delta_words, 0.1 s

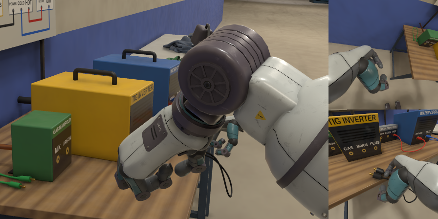R 182 543 1450, -46 82 -35, -61 0 79, 19, tips 24 31 133, 25 86 135, 8 54 93. L 22 293 656, 28 74 61, 91 -40 7, 13, tips 24 -35 133, 26 -82 135, 9 -55 93. Base. Camera 1382, 1 27 96, 100 -5 0

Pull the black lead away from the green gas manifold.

R left 1 up 13 away 8 tipaway 0 close 1t500500499i500500500m500499500 L right 0 open 1t500500500i500499500m500500500 B500500500
